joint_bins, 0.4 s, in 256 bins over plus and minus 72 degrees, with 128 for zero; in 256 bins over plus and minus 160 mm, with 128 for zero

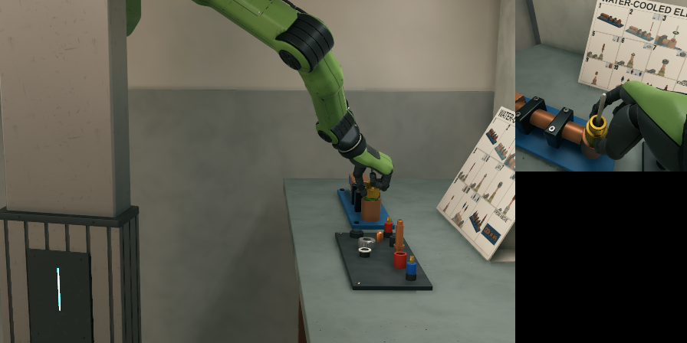R joints -37 58 87 -33 128, 309 -575 84, 39 11 -92, 25 -97 -1, 11, tips 9 28 122, 33 65 125, 6 43 68, -10 41 61. Torso joints 914. Base. Camera -1668 -724 560, 95 21 -22, 21 -98 1

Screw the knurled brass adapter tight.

134 122 133 105 136 4 132 128 128 127 128 128 128 128 125 128 129 126 128 128 128 128
